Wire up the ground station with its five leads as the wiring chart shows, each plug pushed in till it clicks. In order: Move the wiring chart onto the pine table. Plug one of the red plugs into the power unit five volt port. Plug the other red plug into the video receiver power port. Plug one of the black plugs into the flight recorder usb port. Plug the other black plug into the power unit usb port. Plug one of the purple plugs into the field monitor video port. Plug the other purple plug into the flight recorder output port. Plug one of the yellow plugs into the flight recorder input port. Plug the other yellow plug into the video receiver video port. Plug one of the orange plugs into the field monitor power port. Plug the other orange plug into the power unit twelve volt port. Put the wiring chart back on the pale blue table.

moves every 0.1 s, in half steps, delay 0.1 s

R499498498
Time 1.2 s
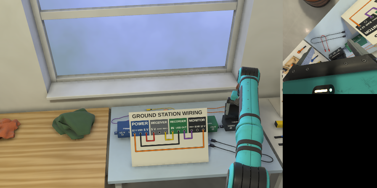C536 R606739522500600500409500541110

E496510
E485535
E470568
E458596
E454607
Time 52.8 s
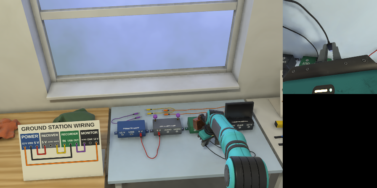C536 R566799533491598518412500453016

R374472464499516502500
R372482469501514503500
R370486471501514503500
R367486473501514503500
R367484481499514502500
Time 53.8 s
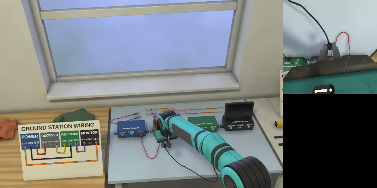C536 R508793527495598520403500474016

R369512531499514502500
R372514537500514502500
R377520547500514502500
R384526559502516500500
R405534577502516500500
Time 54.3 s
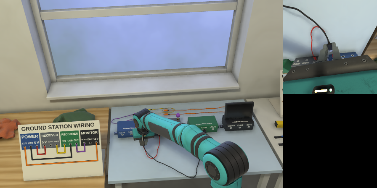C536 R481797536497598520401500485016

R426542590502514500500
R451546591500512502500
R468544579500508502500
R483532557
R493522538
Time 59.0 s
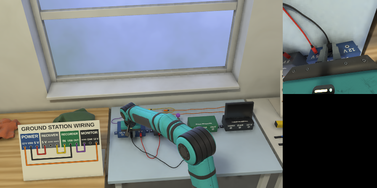C536 R468809562499598520400500494016

hold
hold
hold
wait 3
R503478490502500500500
R505456484504504500495
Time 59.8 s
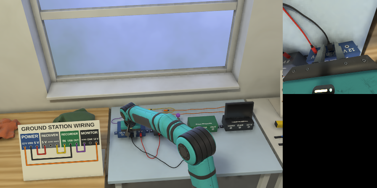C536 R468808562499598520400500494030

R505426484506518500500
R506412498506534500500
R509426538508554500500
R512452580510570498500
R515480615512582497500
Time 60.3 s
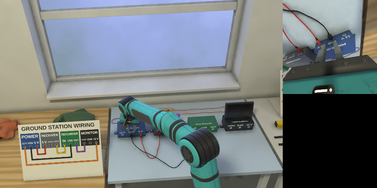C536 R469793566505597524403499522025

R516494634511584493500
R519498638512586491500
R520500636511584490500
R522504629512584489500
R523510620509580489500
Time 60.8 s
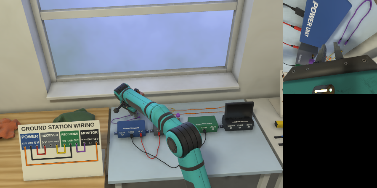C536 R473793596526594522436500576025

R519530592508564491500
R513550564504544493500
R505554530503522495500
R501542512
R502524501
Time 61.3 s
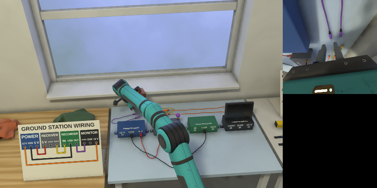C536 R475802609536592515463500593025

hold
hold
hold
R501512498499504502495
R502530501499506502500
R503544503500506500500
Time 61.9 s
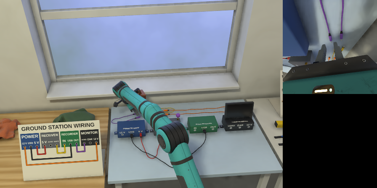C536 R475805609536592514464500593020

R503546503500506500500
R504538501
R502528501
hold
R501502498
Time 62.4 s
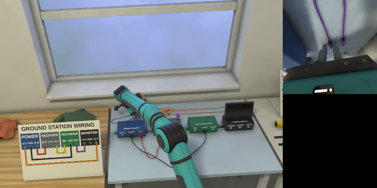C536 R476814610537592513467500595020

hold
R501496498502500501480
hold
hold
hold
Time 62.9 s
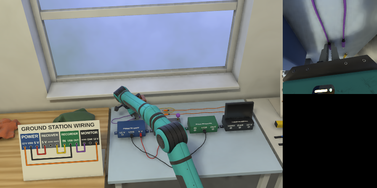C536 R476814610536592513467499594009

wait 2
R504476501
R506450502500498500500
R508412496500494500500
R508386490500490500500
R510368484500488500500
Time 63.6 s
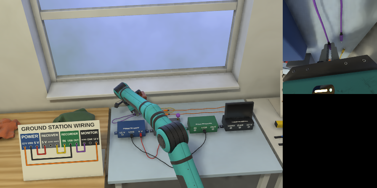C536 R477802610536592514464500593009

R510360485500486500500
R510360485500484500500
R510362487501484498500
R508362486501484498500
R508360484500484500500
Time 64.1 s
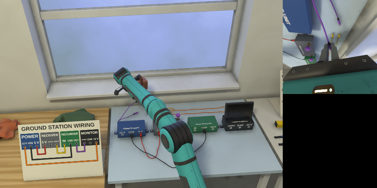C536 R478772608534592518454500589009

R506358480500484500500
R504358477500486500500
R501358475500486500500
R500358474500486500500
R502356471500484500500
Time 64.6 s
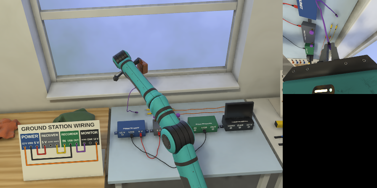C536 R479742603532592522444500583009

R505358465500484500500
R509362457500484500500
R517370448500484500500
R532390431500482500500
R547412412500482500500
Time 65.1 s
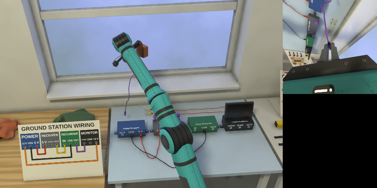C536 R482713594529592526434500575009

R559440397500482500500
R563464389500484500500
R564482386500486500500
R567490382500486500500
R577490386501484501500
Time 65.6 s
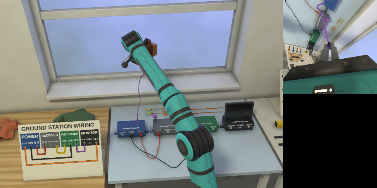C536 R495705571526592529425500566009

R587488390501484501500
R599490403500484500500
R608496414500484500500
R615510430500484500500
R621522442500484500500
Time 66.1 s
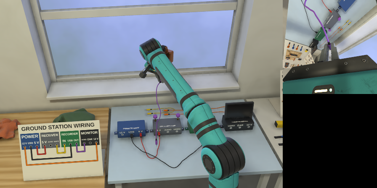C536 R517705551522592533417499556009

R625526453500484500500
R627524456500484500500
R629520459500484500500
R631518459499486498500
R631518461501486497500
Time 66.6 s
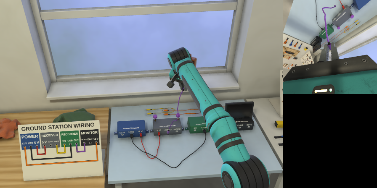C536 R544711542517592534411499546009

R633522461502486499500
R631530463502484499500
R625542469500484500500
R615562483499484498500
R602580496499484498500
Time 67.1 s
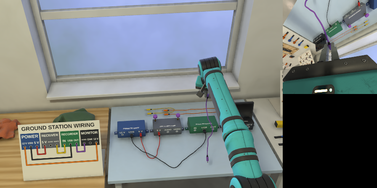C536 R572719535513592537406499535009

R591598509499484498500
R582606517502484499500
R576612522502484499500
R576614524502484499500
R572614525500484498500
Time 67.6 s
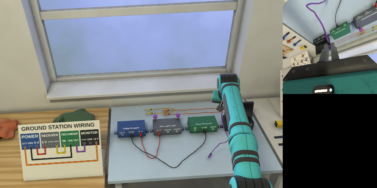C536 R591743539508592538403499522009

R571614523500486498500
R570612521500486500500
R570612518500486500500
R570614521500484500500
R564616528502484500500
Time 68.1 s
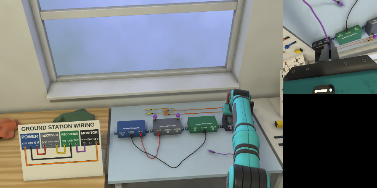C536 R606769544504592538401499511009

R556618536502484500500
R548618542500484498500
R539616550500484498500
R532616557500486500500
R522602558502488500500
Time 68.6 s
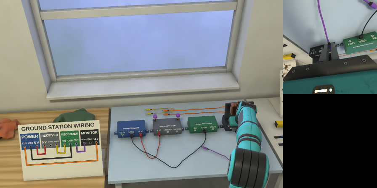C536 R617795554499592538400500499009

R513586556502490500500
R507558546
R502538538
R501518524
R499506512
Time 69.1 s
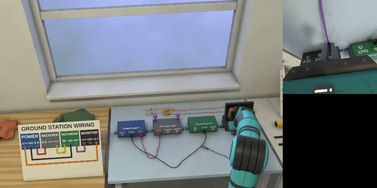C536 R619809565497592539400500494009

hold
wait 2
R500498502
R500498506498500500500
R501496510
R501496510
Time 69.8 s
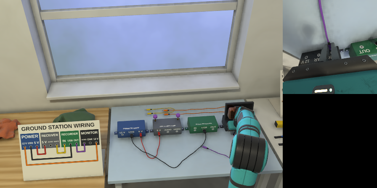C536 R619809566498592539400500494009

R501496510
R501496510
R499496510
R499496512
R499496512
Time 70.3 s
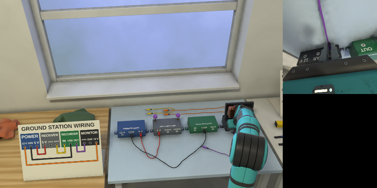C536 R619809569498592538400500494009

R499496512
R501498512
R501498512
R501498514
R501498516
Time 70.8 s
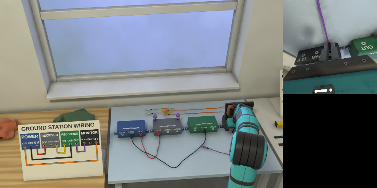C536 R619809571497593538400499494009

R501498516
hold
R502498504
R502500502
R502500500
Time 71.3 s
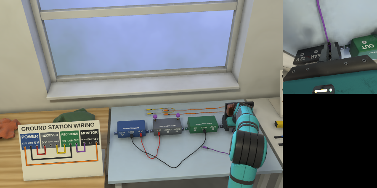C536 R619809572497593537400499494009

hold
hold
R500498498500500500500
hold
hold
hold
R500496498
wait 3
R500496498500500500515
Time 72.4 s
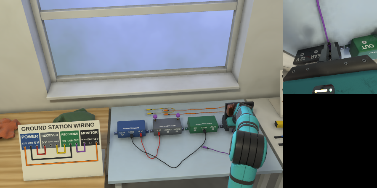C536 R619809572497593538400499494009

hold
hold
R500498498
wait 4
R498498498502500500500
R498498500
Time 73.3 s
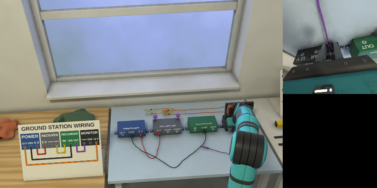C536 R619809572497593538400499494024

hold
hold
hold
R499478490
R491462481500494498500
R462452462500472498500
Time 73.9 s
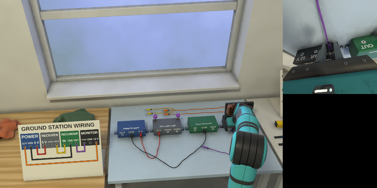C536 R618806571497592538400500493024

R432458447498448500500
R405468435498430500500
R392476431498422500500
R388484430496420499500
R391488430496418498500
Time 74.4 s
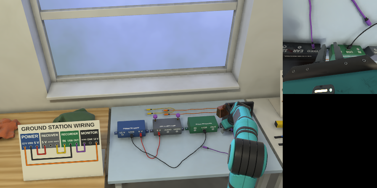C536 R599800558481593532415501447024

R393494429496420500500
R396498429497422500500
R406504438497432500500
R425514449497444500500
R453522470497464499500
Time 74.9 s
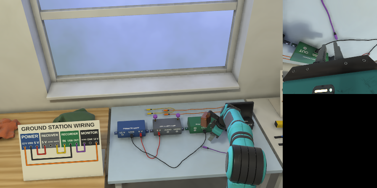C536 R578800544470594516455501411024

R478526484498482501500
R493520494
hold
hold
R499498498
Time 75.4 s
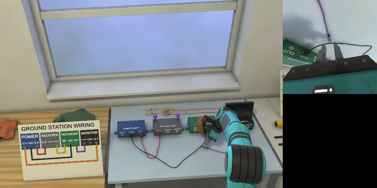C536 R575804542468594513462500408024

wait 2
R499514498500502500496
R497528499
R496542500500504500500
R496546500
R497540497
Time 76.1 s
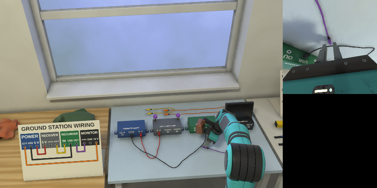C536 R574810542469594513460500408020

R499528498
R501514497
hold
hold
hold
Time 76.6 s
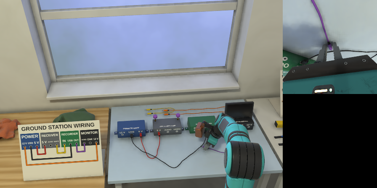C536 R574815542469594514460500408020

R501498497500500500480
hold
hold
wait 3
R514494492
R527488486500502500500
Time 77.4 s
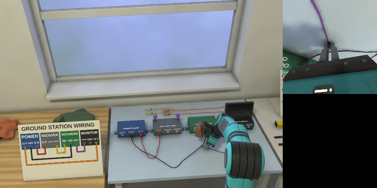C536 R574815542469594513460500408009

R533466490500510500500
R526444500500522500500
R522436514502540499500
R522444525500558500500
R526458536500570500500
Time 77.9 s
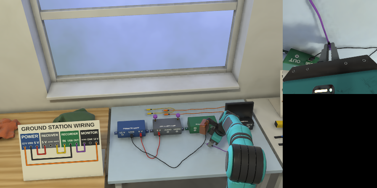C536 R580806542471594518446500416009

R530470542500576500500
R535484544501576499500
R537494546501576498500
R536506544501574498500
R531518544501570498500
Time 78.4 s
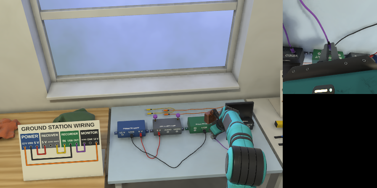C536 R587802552485594530409499459009

R522528543503558499500
R515532543502544499500
R508528538
R503520530500512500500
R501510518
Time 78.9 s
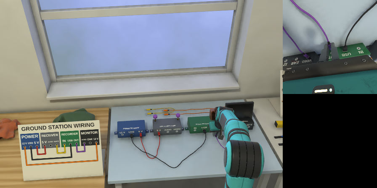C536 R592808562497594534400500493009

R499502508
hold
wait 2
R500498500
R500498504
R500498508
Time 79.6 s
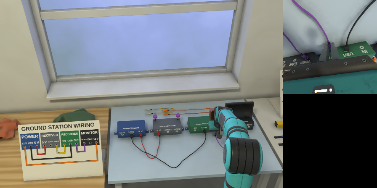C536 R591809564498594534400500494009

R499498512
R499498514
R501496514
R501496512
R501494510
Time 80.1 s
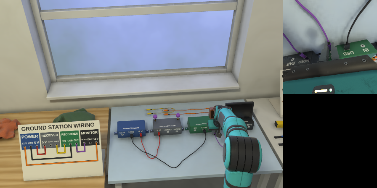C536 R591809567498594534400499494009

R499496510
R499498510
R499498512
R499498512
R501498512
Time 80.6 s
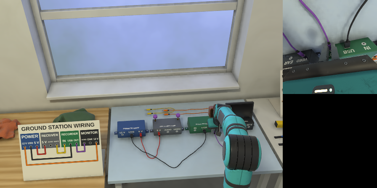C536 R591809569498594534400499494009

R501498514
R501496514
R501496510502500498500
R502496504
R504496498
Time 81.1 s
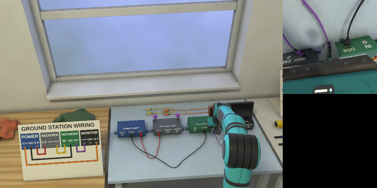C536 R591809571498594533400500494009

R504496496
hold
hold
R500496498500500500500
hold
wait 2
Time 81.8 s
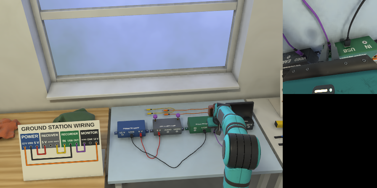C536 R591809571497594533400500493010

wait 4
R500496498500500500515
R500496498500500500514
hold
R500498498
hold
hold
R501476492
R501452488500500500504
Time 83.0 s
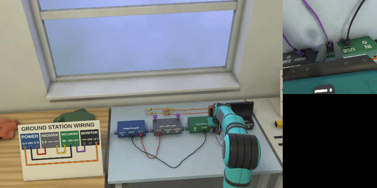C536 R591809571497594533400500493024

R501412488500496500500
R494388494500490500497
R480374505500480500500
R460378517500472500500
R429406534500462500500
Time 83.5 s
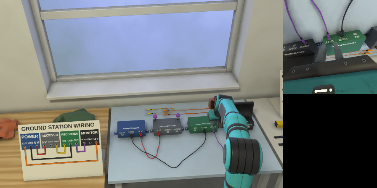C536 R589788570495594533401500486025

R401436546502454500500
R382468557502448500500
R374486562500446500500
R375494566499446502500
R375496567499446502500
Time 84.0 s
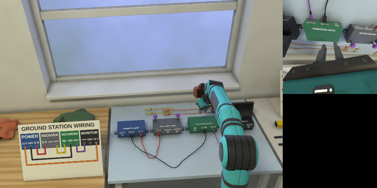C536 R567778581485594529412501452025

R377494568501446503500
R376494566500444503500
R376496562502444501500
R375498561501446501500
R376500561501446502500
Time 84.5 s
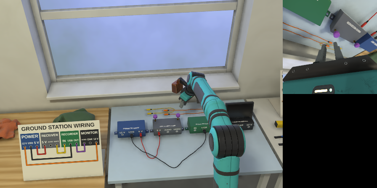C536 R539777596474594520440500420025

R374502561500446503500
R373504560499446503500
R373506558501446502500
R379516558501446502500
R389532554501446502500
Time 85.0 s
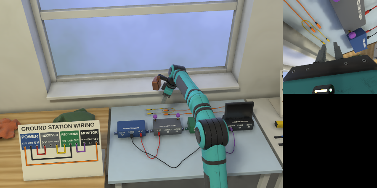C536 R512778609468594508477500403025

R416566541500454502500
R442596524500464502500
R470606509500478502500
R486598500500486502500
R494574498
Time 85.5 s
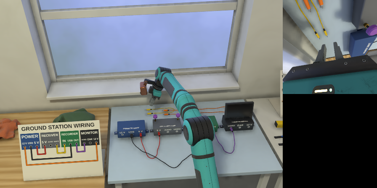C536 R496795617466594498506500400025

R498548498
R498524500
hold
hold
hold
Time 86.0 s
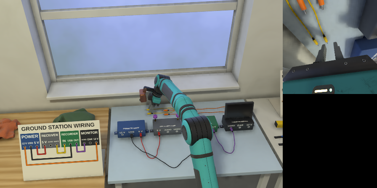C536 R496804617466594497508500400025

hold
hold
R502496498
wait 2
R502510504500504500503
R501526510500506500500
R501542516500508500494
R499546516500508500500
R500538510
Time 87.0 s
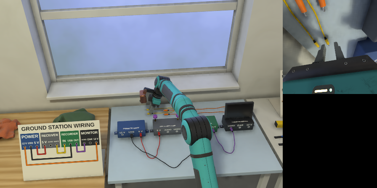C536 R496810619466594498504500400022

R500526504
R500512500
hold
hold
R500498498502500500478
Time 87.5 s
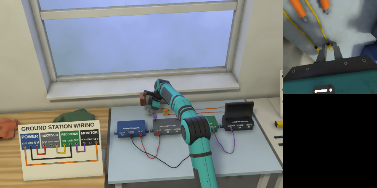C536 R496815620466594499502500400022

hold
hold
hold
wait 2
R484488492500502500500
R462478483
